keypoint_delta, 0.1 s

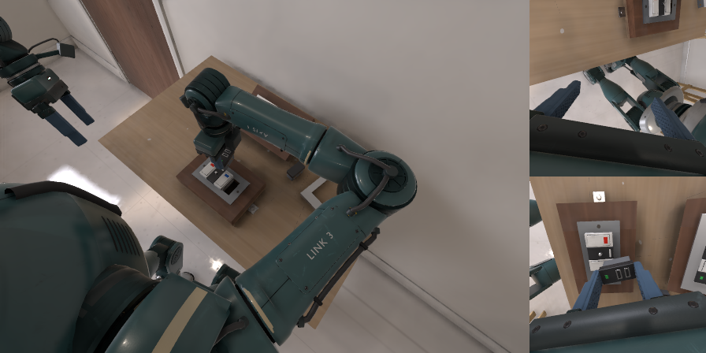R -85 523 312, 1 100 1, 46 -1 89, 49. L -394 458 338, 38 87 -33, 39 -47 -79, 110. Base. Camera 647, 2 90 44, 100 -2 0

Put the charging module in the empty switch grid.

R509503463497499509502500484 L500500500501500500501500500 B500500500
